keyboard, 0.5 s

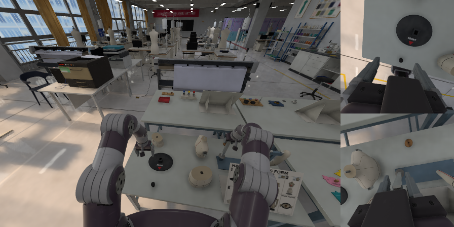R 452 717 562, 5 93 37, 99 0 -14, 43. L -173 712 451, 0 100 0, 100 0 -3, 94. Base. Camera 969, 0 62 79, 100 0 0

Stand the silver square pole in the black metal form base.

R> f8
